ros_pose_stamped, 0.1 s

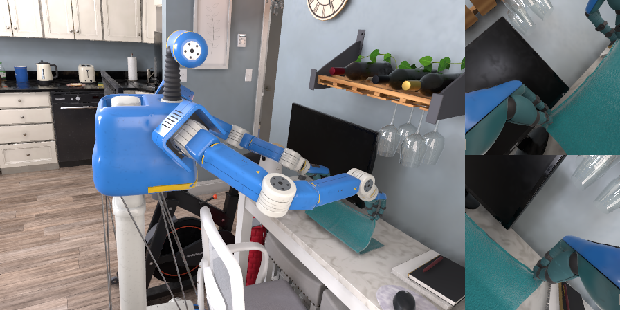R 731 -373 1049, 20 5 -98, 95 22 20, 0, tips 15 41 125, 22 50 126, 4 50 125. L 683 -123 1042, 41 -1 -91, -91 2 -41, 0, tips 17 -41 126, 23 -54 127, 5 -49 125. Base. Camera -121 -1244 1654, 30 89 -35, 95 -30 6
right_pose: {position: {x: 0.7310, y: -0.3729, z: 1.0489}, orientation: {x: 0.619, y: 0.778, z: 0.080, w: 0.064}}
right_gripper: {position: 0.0000}
right_thumb: {thumb_x: 0.0148, thumb_y: 0.0411, thumb_z: 0.1252}
right_index: {index_x: 0.0215, index_y: 0.0502, index_z: 0.1256}
right_middle: {middle_x: 0.0043, middle_y: 0.0500, middle_z: 0.1251}
left_pose: {position: {x: 0.6826, y: -0.1232, z: 1.0419}, orientation: {x: -0.684, y: 0.699, z: -0.151, w: 0.144}}
left_gripper: {position: 0.0000}
left_thumb: {thumb_x: 0.0166, thumb_y: -0.0410, thumb_z: 0.1260}
left_index: {index_x: 0.0229, index_y: -0.0543, index_z: 0.1268}
left_middle: {middle_x: 0.0047, middle_y: -0.0488, middle_z: 0.1245}
base: {forward: 0.0000, left: 0.0000, turn_left: 0.000}

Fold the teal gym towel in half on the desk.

right_pose: {position: {x: 0.7310, y: -0.3728, z: 1.0484}, orientation: {x: 0.619, y: 0.778, z: 0.081, w: 0.064}}
right_thumb: {thumb_x: 0.0187, thumb_y: 0.0731, thumb_z: 0.1095}
right_index: {index_x: 0.0185, index_y: 0.0283, index_z: 0.1149}
right_middle: {middle_x: 0.0047, middle_y: 0.0404, middle_z: 0.1195}
left_pose: {position: {x: 0.6830, y: -0.1231, z: 1.0416}, orientation: {x: -0.685, y: 0.699, z: -0.150, w: 0.144}}
left_thumb: {thumb_x: 0.0191, thumb_y: -0.0755, thumb_z: 0.1099}
left_index: {index_x: 0.0180, index_y: -0.0288, index_z: 0.1148}
left_middle: {middle_x: 0.0046, middle_y: -0.0405, middle_z: 0.1195}
base: {forward: -0.0001, left: 0.0001, turn_left: 0.000}
